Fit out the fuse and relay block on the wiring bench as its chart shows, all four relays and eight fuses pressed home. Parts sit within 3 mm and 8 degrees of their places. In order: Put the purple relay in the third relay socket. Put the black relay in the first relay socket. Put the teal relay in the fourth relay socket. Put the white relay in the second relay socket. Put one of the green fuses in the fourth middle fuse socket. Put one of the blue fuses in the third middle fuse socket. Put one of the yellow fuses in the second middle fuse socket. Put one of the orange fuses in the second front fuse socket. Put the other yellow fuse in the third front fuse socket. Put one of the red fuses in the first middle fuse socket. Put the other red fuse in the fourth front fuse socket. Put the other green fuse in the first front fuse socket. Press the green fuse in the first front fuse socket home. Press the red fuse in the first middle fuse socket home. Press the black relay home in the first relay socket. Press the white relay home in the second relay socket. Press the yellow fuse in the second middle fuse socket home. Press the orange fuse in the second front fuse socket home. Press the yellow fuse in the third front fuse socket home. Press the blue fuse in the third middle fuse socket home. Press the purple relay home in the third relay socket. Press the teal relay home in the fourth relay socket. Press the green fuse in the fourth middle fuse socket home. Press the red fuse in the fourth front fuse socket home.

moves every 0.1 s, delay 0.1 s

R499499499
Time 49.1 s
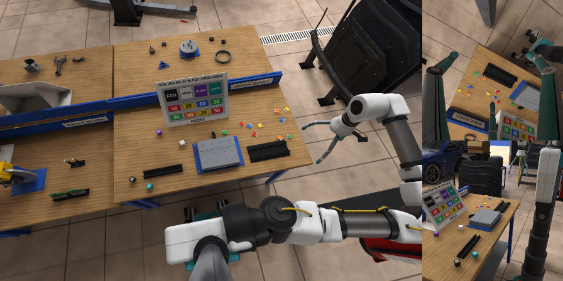C566 R627709339500600500402500482175t500404700i583548700m417548700e644646251

R498500500
R493504505500500499500
R484512513501501498500
R472522524502501497500
R459532533503501497500
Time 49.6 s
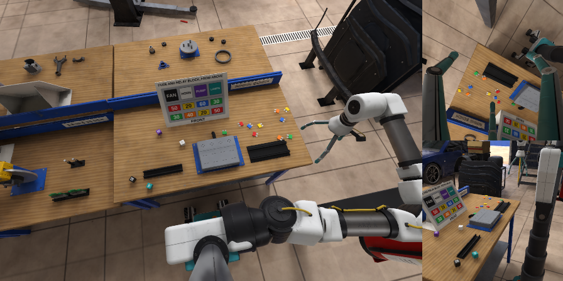C566 R625711340501600500402501482175t500404700i583548700m417548700e644646254

R445539540505501497500
R431544544507501497500
R419546544509500498500
R409546541510500500500
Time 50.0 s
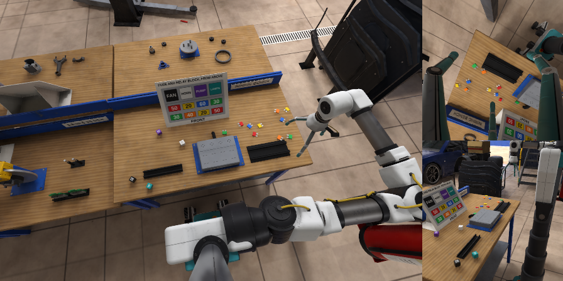C566 R610723353504600504401505484175t500404700i583548700m417548700e643652269

R404543534511499502500e483529561
R403537527511499504500e480526557
R407530518511498506500
R416523511510498507500
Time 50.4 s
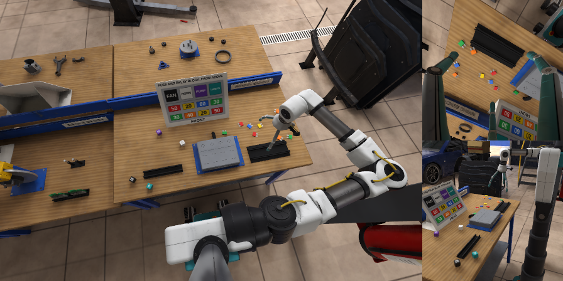C566 R580738366504599515401506484175t500404700i583548700m417548700e638663290

R431517505508498507500
R450511501
R470506499503499503500
hold
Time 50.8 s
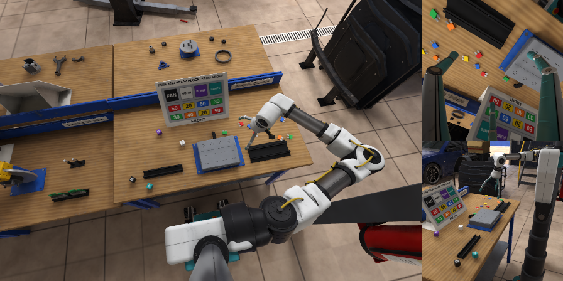C566 R556745370497597524402501482175t500404700i583548700m417548700e632668303

hold
hold
hold
hold
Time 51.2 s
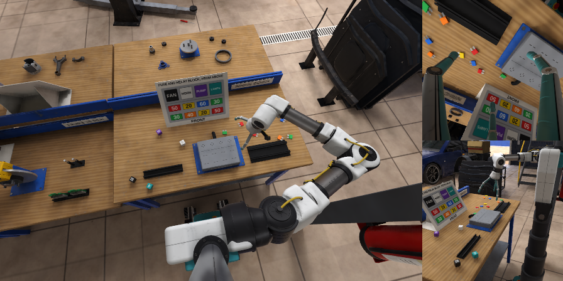C566 R553745370495597525402500482175t500404700i583548700m417548700e631669305

hold
R499498498
R498498497
hold
R498498498
hold
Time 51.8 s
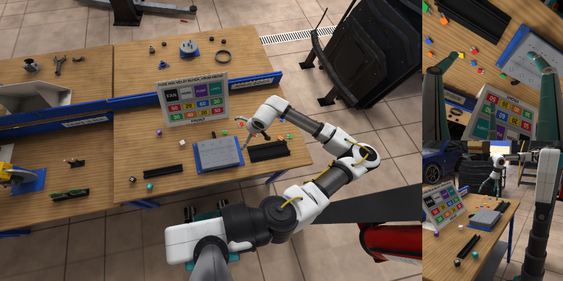C566 R552745370495597525402500482175t500404700i583548700m417548700e631669304

R499498499
hold
B500503500
B500514500
B500529500
R494498498500500500500 B499544500
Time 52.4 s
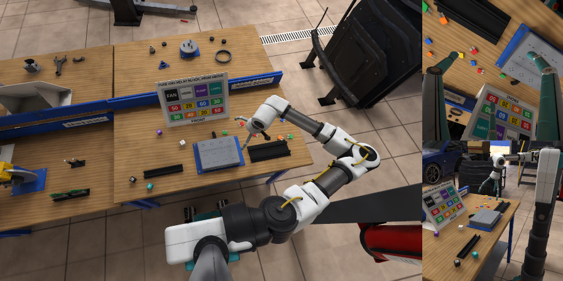C566 R551745369495597525402499482175t500404700i583548700m417548700e628669304

B499554500
B499558500
B499555499
B499546499
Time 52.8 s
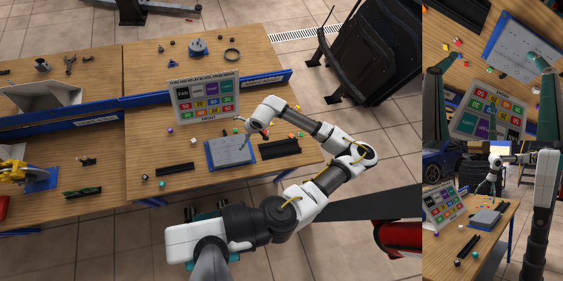C566 R548745369495597525402499482175t500404700i583548700m417548700e626670305

B500532500
B500515500
hold
hold
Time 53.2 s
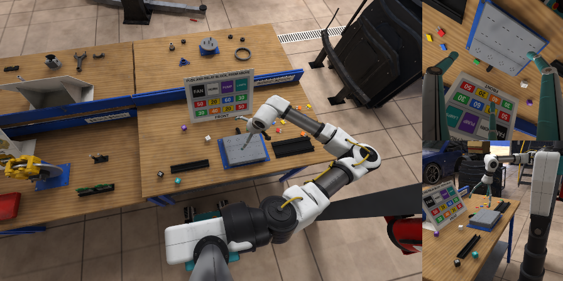C566 R556744370496597525402501482175t500404700i583548700m417548700e638669305

hold
hold
hold
hold
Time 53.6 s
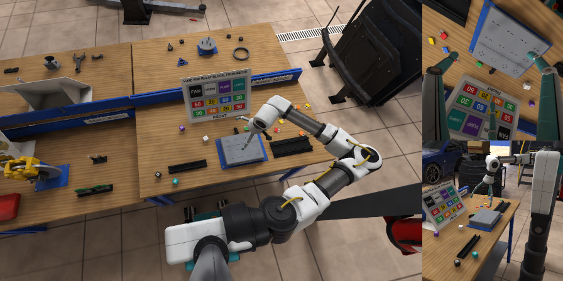C566 R553746370494597525402499482175t500404700i583548700m417548700e631669303

hold
hold
hold
hold
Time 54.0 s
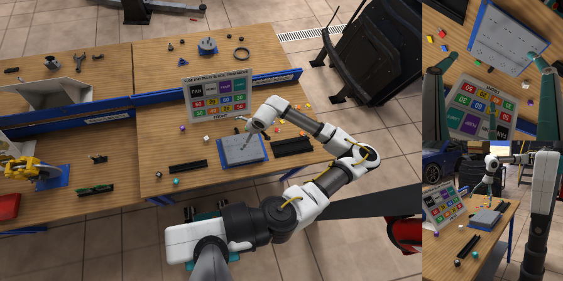C566 R552745370495597525402499482175t500404700i583548700m417548700e631669304

R490497501500499500500t500504500i497498500m503498500 B500500500
R477494504t500509500i492495500m508495500
R459494509500496499500t500512500i490494500m510494500
R444495513500494498500t500511500i490495500m510495500
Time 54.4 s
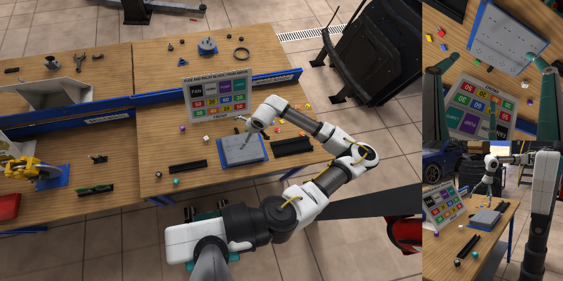C566 R550745370495597525402499481169t500409700i579545700m421545700e629670307

R432499516500492497500t500511500i490495500m510495500
R424501517500491497500t500511500i491495500m509495500e444515555
R421503518499491497500t500511500i491494500m509494500e439513553
R421504519500491497500t500511500i491494500m509494500e435510548
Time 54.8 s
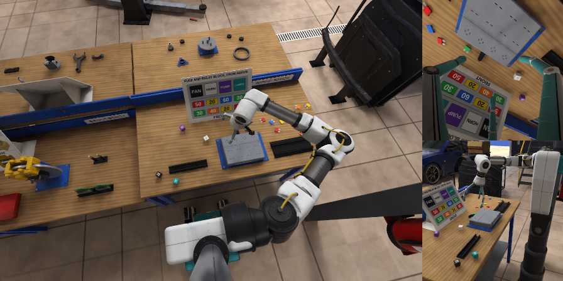C566 R530744375495597524404501474137t500425700i565538700m435538700e615675323

R422506520500491498500t500511500i490494500m510494500e434510542
R424509521500490498500t500511500i490495500m510495500
R425512520500490498500t500511500i490495500m510495500
R426514520500490498500t500511500i490494500m510494500
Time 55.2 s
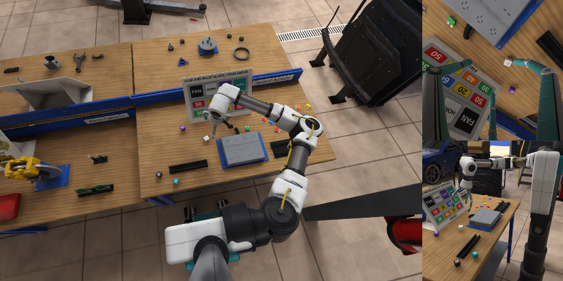C566 R505747382496597522407504463107t500440700i552530700m448530700e593679338

R426519518500490498500t500512500i490494500m510494500
R427523518500490498500t500512500i490494500m510494500
R428529518500490498500t500512500i490494500m510494500
R432535518500490498500t500512500i489494500m511494500
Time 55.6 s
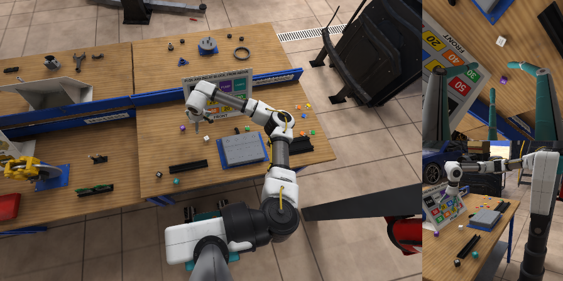C566 R481753388496598521412506453077t500456700i539523700m461523700e569682346

R444540516501491499500t500505500i495497500m505497500
R458541512501493499500t500504500i495497500m505497500
R476535508501495500500t500504499i495497499m505497499
R488528504t500512497i486492496m514492496
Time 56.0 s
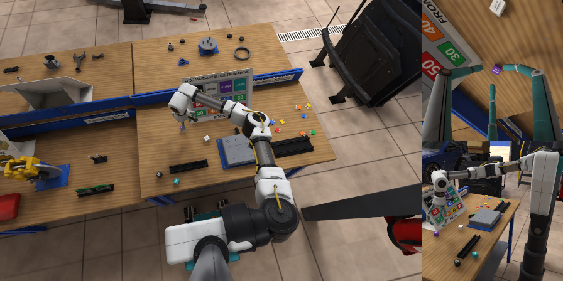C566 R462765394496598519417508444056t500467700i530517700m470517700e548686347

R496516502t500500499i499500500m501500500
Rt500496501
hold
hold
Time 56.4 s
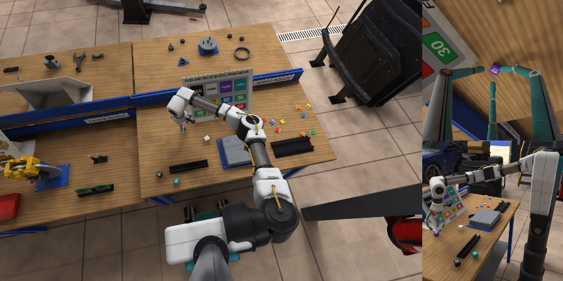C566 R459772396496598520419508442046t500470699i525515699m475515699e544689345

Ri501500500m499500500
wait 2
R499504499
R498509500500499499500
R498514500
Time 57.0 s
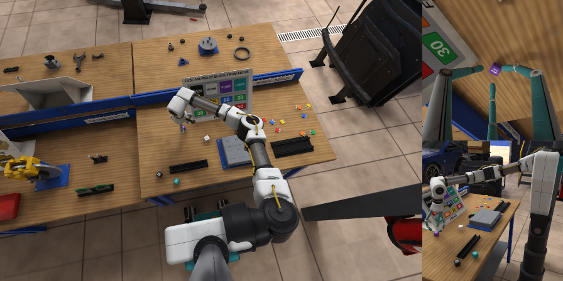C566 R459773396495598520419508442050t500469699i527516699m473516700e544689345

R498516501
R498516500500499500500
R499513500t500502500i498499500m502499500
R499509499t500508500i493496500m507496500
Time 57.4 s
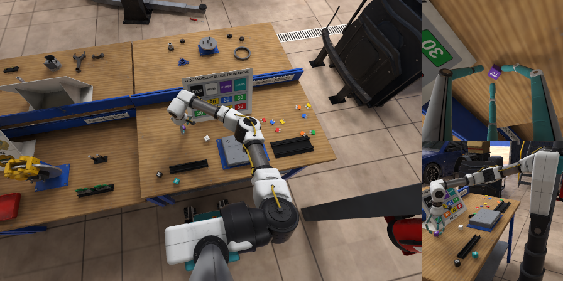C566 R459779396496598519420508441050t500469699i527516699m473516700e542692344

R499505499t500512500i490494500m510494500
R499503498t500502500i499499500m501499500
Rt500505499i493496498m507496498
Rt500508497i488494496m512494496
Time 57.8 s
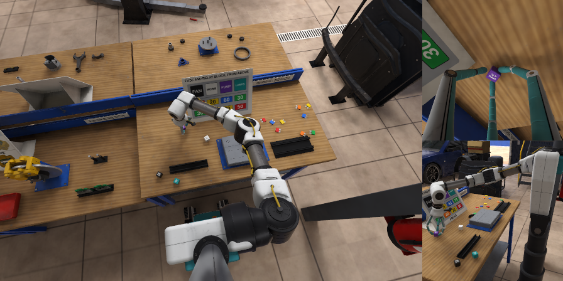C566 R459781396496598519420508441034t500477699i521512699m479512700e542693344

R499499499t500513497i483491495m517491495
R499497499
R499494499
R499489499t500507498
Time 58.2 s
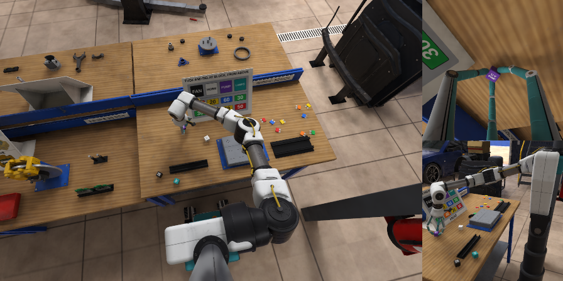C566 R459781396496598519420508441025t500483698i518509699m482509699e542693344

R500484499
R500479499i484493495
R499478499
R499483499
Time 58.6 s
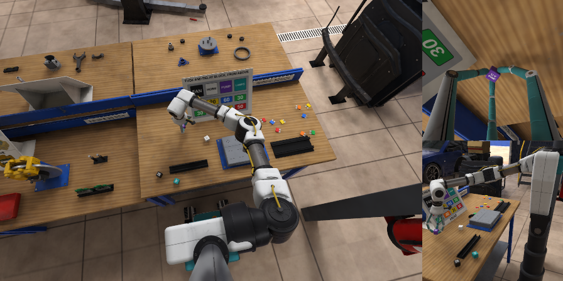C566 R459776396495598519420508441025t500483698i518509699m482509699e543691345

hold
hold
hold
hold
R506492497500496499500
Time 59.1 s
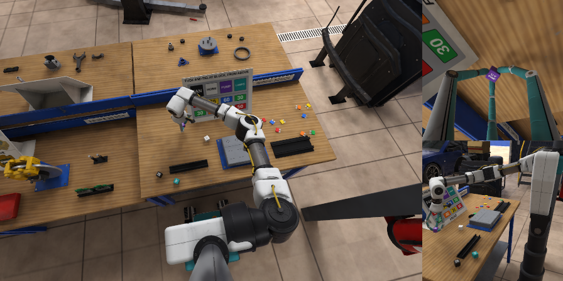C566 R459773396496598519420508441025t500483698i518509699m482509699e543689345

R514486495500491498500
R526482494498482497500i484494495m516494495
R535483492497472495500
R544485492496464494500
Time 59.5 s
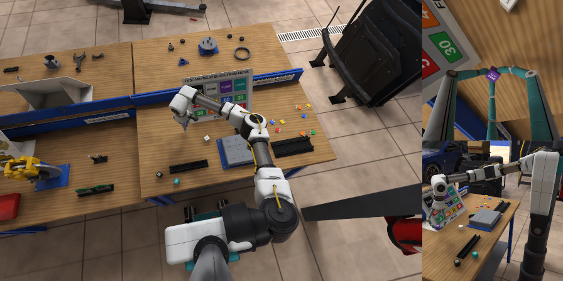C566 R464769395496598518428509431025t500483698i518509699m482509699e548688346

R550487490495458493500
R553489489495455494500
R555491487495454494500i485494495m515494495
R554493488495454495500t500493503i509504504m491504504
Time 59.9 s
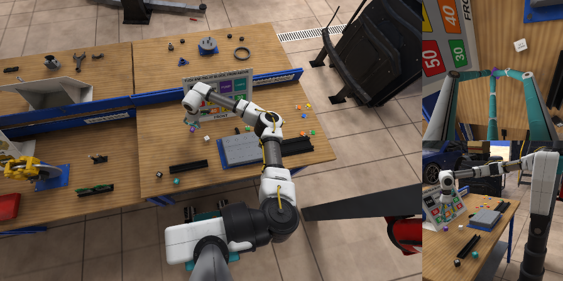C566 R480765392496599511468509406002t500490696i505504695m495504695e563685346

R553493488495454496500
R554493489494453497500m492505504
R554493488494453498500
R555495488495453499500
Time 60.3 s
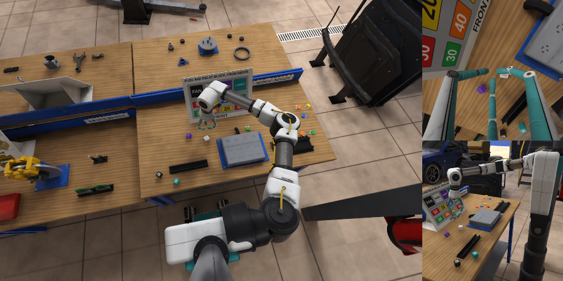C566 R498764388496600503520504402021t500483699i514508699m485508699e578682344

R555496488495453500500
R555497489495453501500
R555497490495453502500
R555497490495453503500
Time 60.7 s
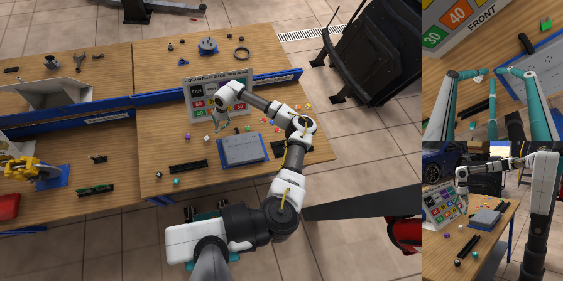C566 R514763384496600497562500422021t500483699i515508699m485509700e592680339

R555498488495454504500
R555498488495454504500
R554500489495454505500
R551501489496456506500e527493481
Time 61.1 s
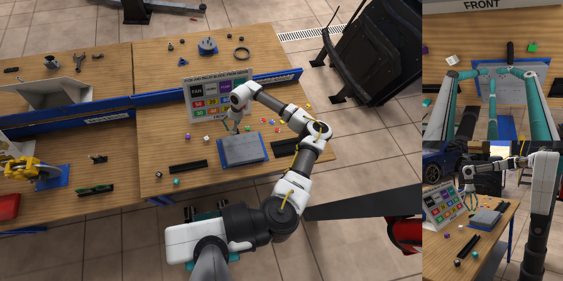C566 R535762380496599488595500470021t500483699i515508699m485509700e604678332

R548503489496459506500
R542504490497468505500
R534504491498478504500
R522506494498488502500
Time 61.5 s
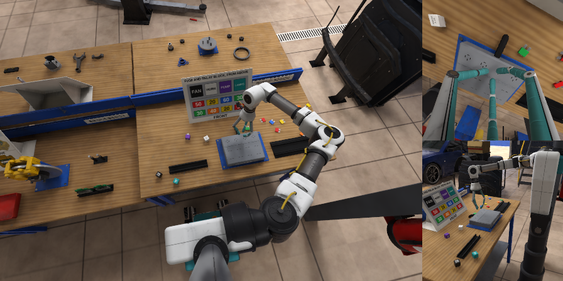C566 R550764377496598482599507513021t500483699i515508699m485509700e612676326

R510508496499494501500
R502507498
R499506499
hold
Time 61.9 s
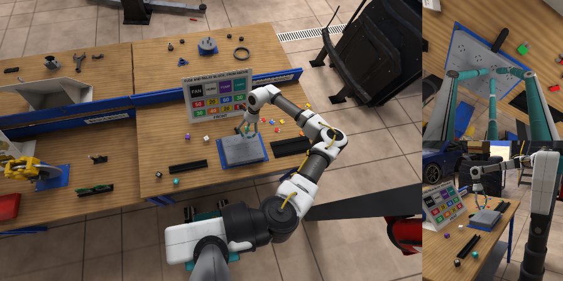C566 R554766375496598481598508520021t500483699i515508699m485509700e614676323

hold
hold
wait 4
R499497499t500494501i506504501m495503500
R499496499t500488501i511506501m490506500
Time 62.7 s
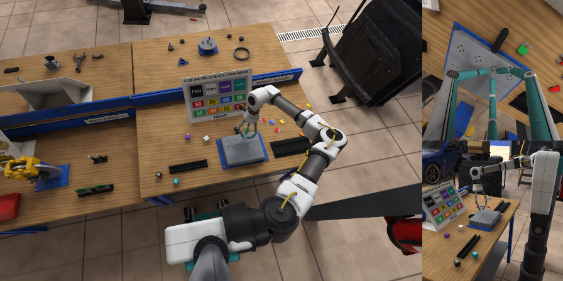C566 R554767376496598481598508520022t500482699i515508699m485509700e614677323

Rt500484500i514508500m486508500
R499497498t500488500i511506500m489506500
hold
Rt500498500
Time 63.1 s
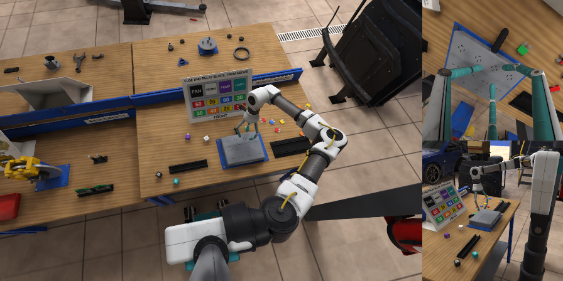C566 R554766375496598481598508520057t500465700i530517700m470517700e614677323

R499498499
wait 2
R489496498502503499500t500503500i497499500m503499500
R478494497504508497500t500503499i496498499m504498499
R464493495508517495500t500508498i491495498m509495498
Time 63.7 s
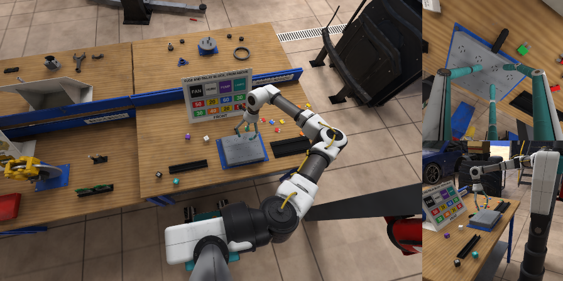C566 R553766375496598482598508519056t500466700i530517700m470517700e614677323

R455494494512525493500t500501500i499499500m501499500
R448496493516533492500t500505499i495497499m505497499
R443497492518537493500t500499501i503501501m497501501
R440498492520540495500
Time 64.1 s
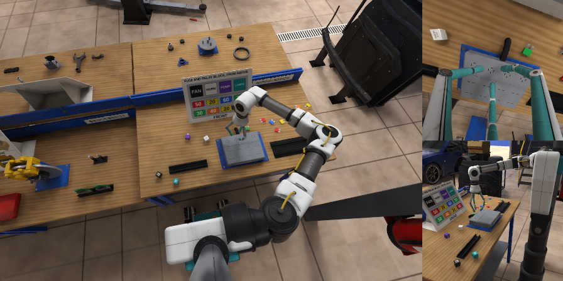C566 R539765375501600496600499491043t500471698i524514698m476514698e610677327

R439498492521541497500i503502501m497502501
R439499492522542499500t500499500
R438500492523541501500
R438501492524541504500
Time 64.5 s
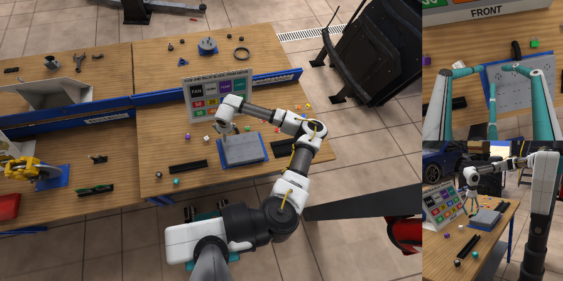C566 R520765374508598517585503447049t500469699i527515699m473516699e600679334

R438502493525540506500
R438502493526539508500e437522518
R437502493526538510500e431523515
R436504493527537513500e426514514
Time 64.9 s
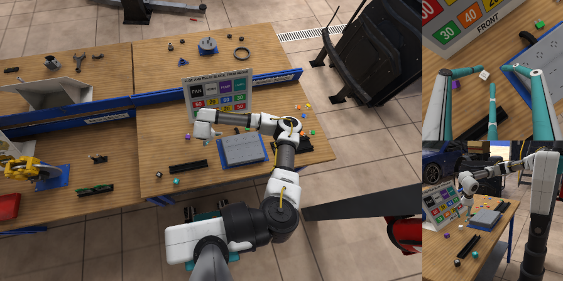C566 R501765374514591539553526419049t500469699i527516699m473516699e581686341

R436506493527535515500e420505512
R436508494528534517500e415496509
R438510495528532518500e413494503
R444511496527528518500e418495497
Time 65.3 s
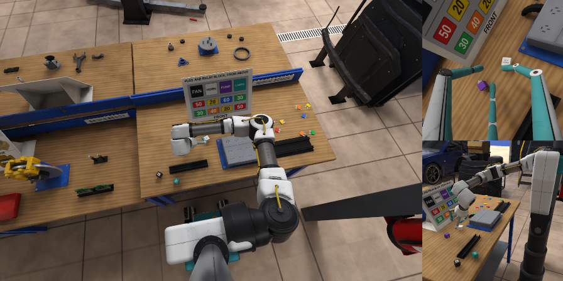C566 R481767374520579558512557419049t500469699i527516699m473516699e555689346

R452512498524523516500e428495493
R465513500517515512500e446495492
R477513502510509508500e463494494
R488509502e480494497
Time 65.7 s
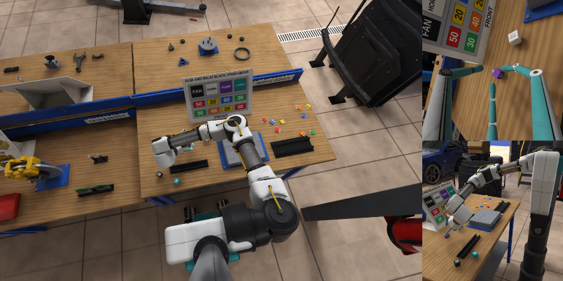C566 R467771375524566571483575436049t500469699i527516699m473516699e531688344

hold
R498501499
hold
hold
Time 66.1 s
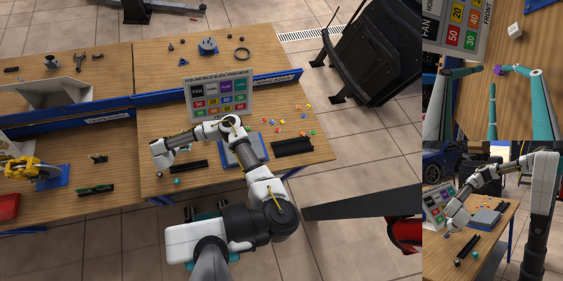C566 R465772376524565572480576438049t500469699i527516699m473516699e525686343

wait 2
R507501501500488500500e513482509
R514504502500478500500e528473514
R515508507500478500500
R511512509
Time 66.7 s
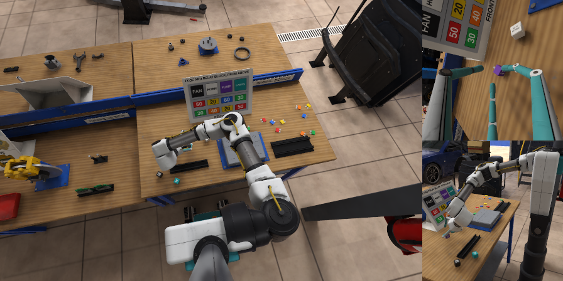C566 R466773376517565574486576437049t500469699i527516699m473516699e529682346

R505516510
R501519509
R500518505
R500514502t500502500i498499500m502499500
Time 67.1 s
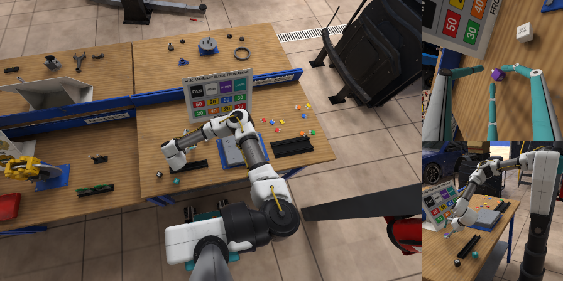C566 R468778380508565576493576435049t500469699i527516699m473516699e533681347

R500510499t500508500i493496500m507496500
R500506499t500512500i490494500m510494500
Rt500507500i495497500m505497500
Rt500504499i494497498m506496498
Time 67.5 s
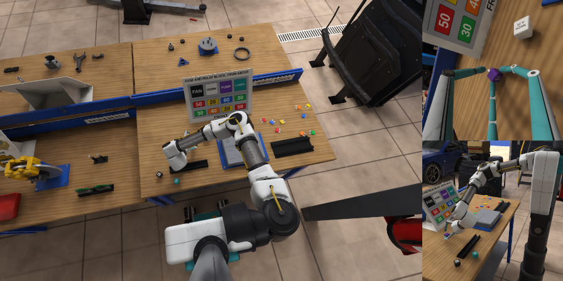C566 R468782380508565575493576435034t500477699i520512699m480512699e533684346

R499500499t500506497i489494496m511494496
Rt500510497i485492495m515492495
R499497499
R500494499t500503499
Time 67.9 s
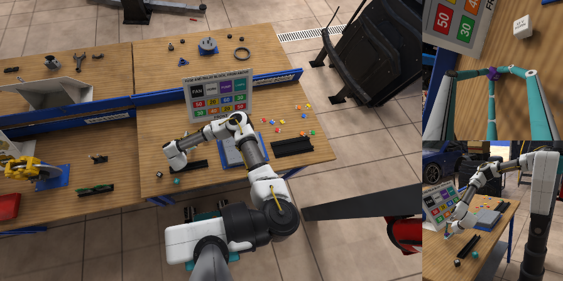C566 R468783381508565575493576435022t500486697i518507698m482507698e533684346

R500489499i485496495m515496495
R500485499
R500480499
R499478499
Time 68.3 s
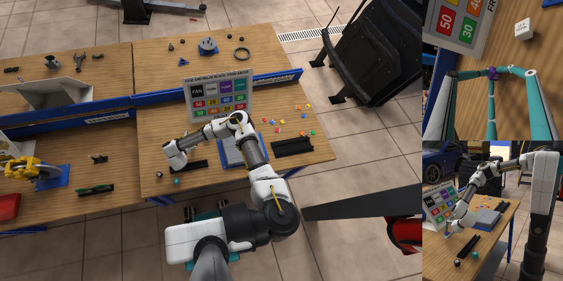C566 R468781381508565575493576435021t500487696i518507698m482506698e534683346

R499483499
hold
R500496499i485496496
hold
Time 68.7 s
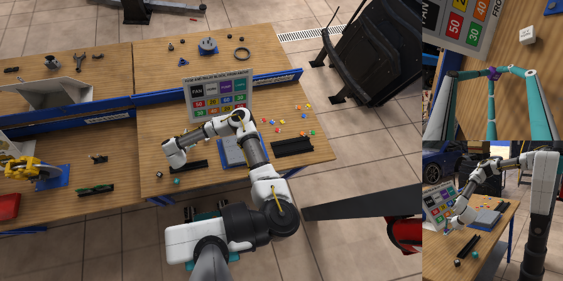C566 R468775381508565575493576435021t500487696i518506698m482506698e535679347

hold
R499496493498500501500m515497496
R499493488495501504500e509493503
R500491486488502509500
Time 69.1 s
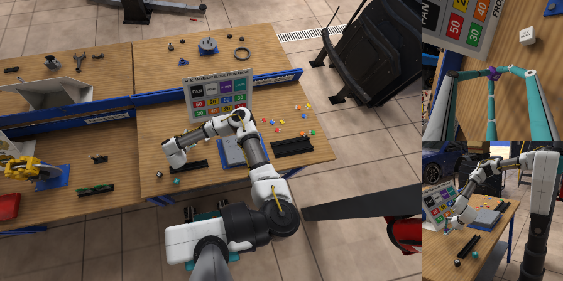C566 R469775380508565575493576435021t500487696i518506698m482506698e535679348

R501491486481504514500
R502492487475506518500
R502493487471507521500
R502495487468508521500
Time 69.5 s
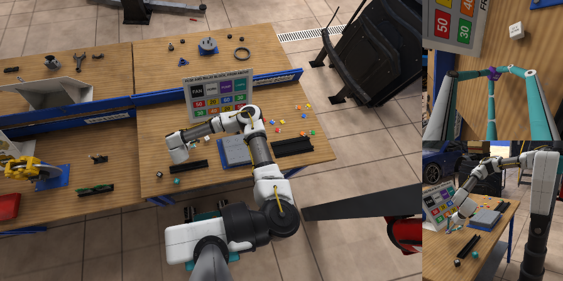C566 R469773375501578562481561423021t500487696i518506698m482506698e546677349

R502496486467509521500i485497495
R501497486466510520500t500501500
R501498487466510519500
R501500487465510518500
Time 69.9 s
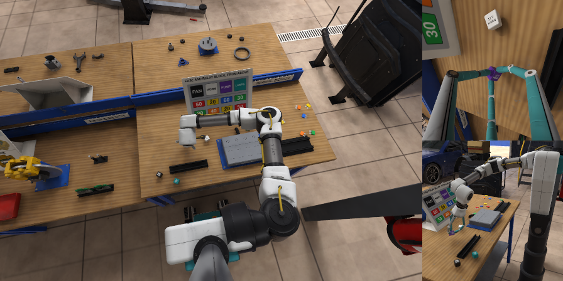C566 R468774368486594531463524410021t500487696i518506698m482506698e564679348

R501501488465510517500
R501503489464510515500
R501504489464510514500
R501506489463510513500
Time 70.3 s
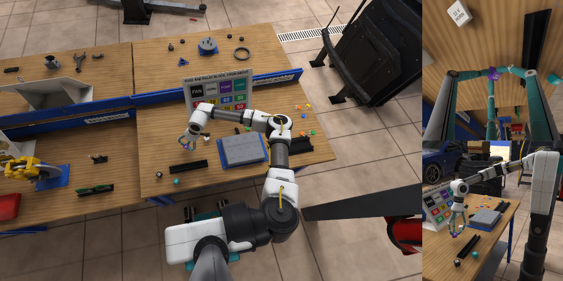C566 R467774361470595495452480415021t500487696i518506698m482506698e574688343

R502507489463509512500
R502509489466508510500i484498496
R501510490470506508500
R500512490480504505500m516498495
